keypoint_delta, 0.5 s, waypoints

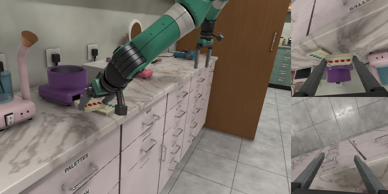R 312 216 1156, 0 100 0, -79 0 -61, 80. L -143 255 625, -46 68 58, -78 0 -62, 69. Base. Camera 323, 2 33 94, 100 -6 0

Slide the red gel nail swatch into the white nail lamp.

R500500500 L503499499509500508496499496 B500500500
